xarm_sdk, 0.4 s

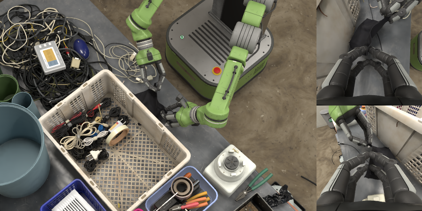R 584 176 82, 33 77 -54, 91 -41 -3, 0, tips 18 -5 147, 18 5 148, -18 5 148, -18 -8 150. L 614 280 49, 26 -64 -72, -96 -19 -18, 0, tips 18 3 147, 18 -9 149, -18 -5 148, -18 5 148. Camera 1145 805 1795, -28 -30 -91, -75 66 1
right.set_servo_cartesian([584.3, 175.9, 81.5, -177.1, -57.4, 63.2])
right.set_gripper_position(0)
right.move_thumb(18.3, -5.0, 147.3)
right.move_index(18.4, 5.0, 148.4)
right.move_middle(-18.4, 4.9, 148.2)
right.move_ring(-18.4, -7.7, 149.7)
left.set_servo_cartesian([613.7, 279.6, 48.5, -165.9, -41.8, -88.3])
left.set_gripper_position(0)
left.move_thumb(18.1, 3.0, 147.1)
left.move_index(18.4, -9.3, 149.0)
left.move_middle(-18.4, -4.8, 147.7)
left.move_ring(-18.4, 5.3, 147.6)

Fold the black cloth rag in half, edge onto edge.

right.set_servo_cartesian([574.0, 181.3, 78.1, -183.6, -57.8, 68.5])
right.move_thumb(18.3, 11.4, 138.7)
right.move_index(18.4, -20.8, 134.2)
right.move_middle(-18.4, -19.9, 134.6)
right.move_ring(-18.4, 20.6, 134.2)
left.set_servo_cartesian([609.1, 283.7, 46.4, -164.8, -40.7, -91.7])
left.move_thumb(18.5, -13.8, 139.1)
left.move_index(18.4, 17.1, 135.2)
left.move_middle(-18.4, 18.1, 134.7)
left.move_ring(-18.4, -17.8, 134.5)
